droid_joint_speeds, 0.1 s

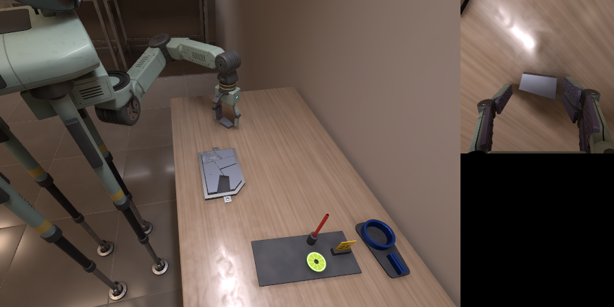R joints -47 99 75 122 75 97 80, 605 -104 31, 0 0 -100, -38 92 0, 82. Torso joints 618. Base. Camera 181 -772 650, 38 57 -72, 84 -54 2

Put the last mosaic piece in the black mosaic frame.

[0.00, -0.01, 0.02, 0.00, 0.02, -0.01, 0.00, 0.32, 0.000, 0.000, 0.000, 0.00]
